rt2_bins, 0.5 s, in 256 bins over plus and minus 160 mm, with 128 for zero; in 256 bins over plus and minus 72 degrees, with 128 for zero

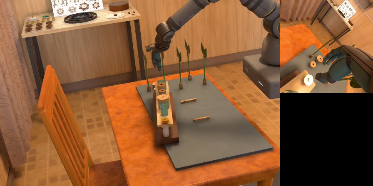R 546 -157 172, 3 2 -100, 15 -99 -2, 37, tips 13 15 105, 18 65 105, 3 65 106. Base. Camera 752 1483 845, -6 -90 -43, -99 12 -11

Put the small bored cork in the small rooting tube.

0 129 98 92 128 126 116 137 128 128 128 128 128 128 128 128 128 128 128 128
